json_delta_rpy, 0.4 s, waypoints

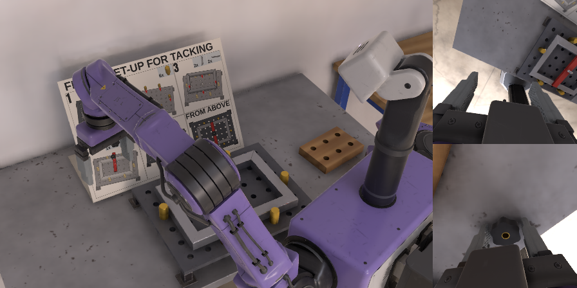R 239 -456 17, 0 0 -100, -78 -62 0, 58. L 519 275 376, 0 0 -100, 0 -100 0, 94. Base. Camera -240 762 1226, 51 -55 -66, -71 -70 3

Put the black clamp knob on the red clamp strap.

{"right": {"position": {"x": -0.1, "y": -0.1, "z": 0.0}, "grip": 0.40}, "left": {"position": {"x": -0.3, "y": 0.1, "z": 0.1}}}
